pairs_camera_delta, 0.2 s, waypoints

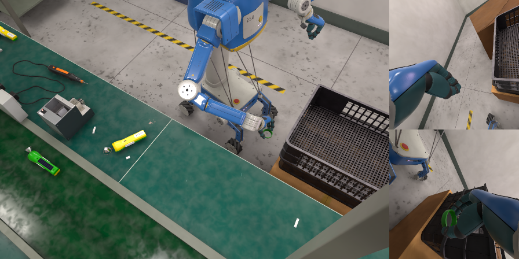R 375 13 1588, 36 65 67, 58 -72 39, 45, tips 16 15 124, 21 75 125, 4 74 126. L 557 -444 1464, 5 51 86, -98 21 -7, 0, tips 13 -45 123, 20 -50 125, 5 -50 124. Base. Camera 2023, -5 -51 -86

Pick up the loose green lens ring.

R: position x=-1 y=-8 z=-13 grip=-15 thumb thumb_x=+0 thumb_y=+20 thumb_z=-3 index index_x=+0 index_y=-7 index_z=-1 middle middle_x=+1 middle_y=-13 middle_z=-4 | L: position x=-1 y=-8 z=-14 thumb thumb_x=+4 thumb_y=-16 thumb_z=-7 index index_x=+0 index_y=+14 index_z=-6 middle middle_x=+0 middle_y=+5 middle_z=-2 | base forward=+0 left=+0 turn_left=+0.0
